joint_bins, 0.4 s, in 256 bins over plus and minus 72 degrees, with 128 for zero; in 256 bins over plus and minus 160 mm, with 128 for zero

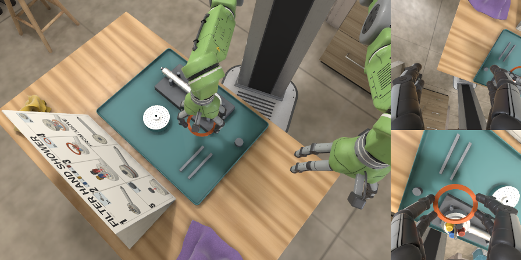R joints -7 -7 73 36 135 126 -138, 540 -138 107, 2 0 -100, 18 -98 0, 76, tips 19 -47 147, 18 45 147, -18 45 147, -18 -46 146. L joints -1 35 58 24 107 163 -162, 632 189 294, 0 0 -100, 0 -100 0, 126, tips 18 74 147, 18 -74 147, -18 -74 147, -18 74 147. Torso joints 803. Base. Camera 869 -19 887, -35 -15 -92, -37 93 -1

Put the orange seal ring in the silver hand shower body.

130 85 152 149 126 131 106 124 128 128 128 128 128 128 128 128 128 128 128 128 128 129 127 128 128 128 128 255 128 128 128 128 128 128 128 128 128 128 128 128 128 128 128 128
